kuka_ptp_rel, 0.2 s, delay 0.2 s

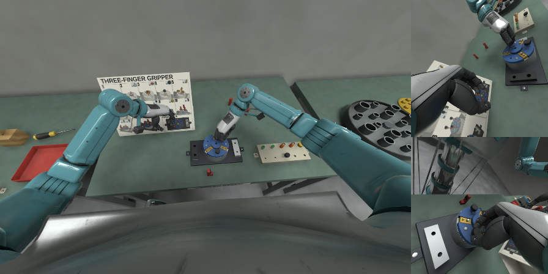R joints 51 25 -60 71 89 -83 -86, 429 -119 102, 0 -1 -100, -49 87 -1, 15, tips 14 32 124, 24 61 125, 6 62 124. L joints 31 29 -31 104 49 -75 -12, 466 139 171, 0 0 -100, -64 76 0, 30, tips 15 -24 124, 24 -70 125, 6 -69 125. Torso joints 459. Base. Camera 96 -6 651, 53 -4 -85, -8 -100 0

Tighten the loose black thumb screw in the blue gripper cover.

R: PTP_REL {A1 -6.96, A2 3.64, A3 2.91, A4 11.91, A5 -17.45, A6 8.65, A7 30.35}
R: GRIP(0.2)
R: SET_thumb({thumb_x 0.3, thumb_y 1.3, thumb_z -1.1})
R: SET_index({index_x 0.0, index_y -1.4, index_z 0.6})
R: SET_middle({middle_x 0.0, middle_y -0.9, middle_z -1.0})
L: PTP_REL {A1 0.10, A2 0.02, A3 0.04, A4 0.08, A5 0.06, A6 -0.13, A7 0.06}
SET_torso({t1 -1.0})
